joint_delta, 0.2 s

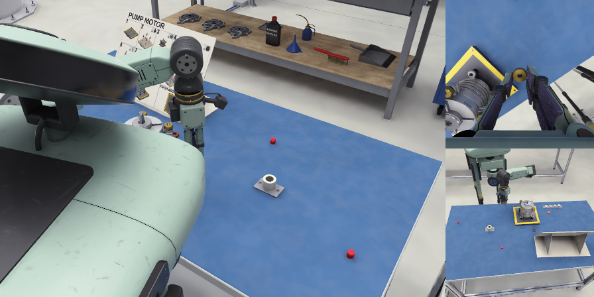R joints -65 107 59 124 58 104 -10, 555 -16 170, 0 -1 -100, -85 -52 0, 24. Torso joints 616. Base. Camera -195 -334 796, 76 24 -61, 30 -95 0

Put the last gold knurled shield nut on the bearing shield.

R417507497468498517627488 B500500500
